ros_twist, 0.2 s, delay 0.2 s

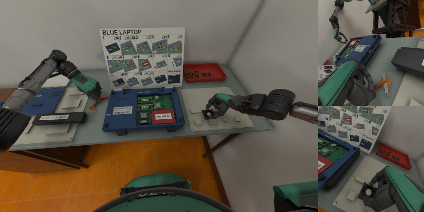R 384 -264 44, 0 28 -96, 100 -1 0, 18, tips 15 24 125, 15 69 126, 7 45 64, -10 42 57, -22 41 52. L 536 276 3, -5 -8 -100, 52 85 -9, 0, tips 17 -39 106, 19 -51 108, 7 -44 68, -10 -41 60, -22 -41 55. Base. Head -6 46. Camera 136 -8 453, 59 -7 -80, -10 -100 1

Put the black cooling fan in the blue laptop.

right_twist: {linear: {x: 0.110, y: 0.200, z: 0.048}, angular: {x: 0.06, y: 0.00, z: 0.01}}
right_gripper: {position: 0.003}
right_thumb: {thumb_x: 0.000, thumb_y: 0.000, thumb_z: 0.000}
right_index: {index_x: 0.000, index_y: 0.000, index_z: 0.000}
right_middle: {middle_x: 0.000, middle_y: 0.000, middle_z: 0.000}
right_ring: {ring_x: 0.000, ring_y: 0.000, ring_z: 0.000}
right_little: {little_x: 0.000, little_y: 0.000, little_z: 0.000}
left_twist: {linear: {x: 0.000, y: 0.000, z: 0.000}, angular: {x: 0.00, y: 0.00, z: 0.00}}
left_gripper: {position: 0.000}
left_thumb: {thumb_x: 0.000, thumb_y: 0.000, thumb_z: 0.000}
left_index: {index_x: 0.000, index_y: 0.000, index_z: 0.000}
left_middle: {middle_x: 0.000, middle_y: 0.000, middle_z: 0.000}
left_ring: {ring_x: 0.000, ring_y: 0.000, ring_z: 0.000}
left_little: {little_x: 0.000, little_y: 0.000, little_z: 0.000}
cmd_vel: {linear: {x: 0.000, y: 0.000}, angular: {z: 0.00}}
head: {pan: 0.00, tilt: 0.00}
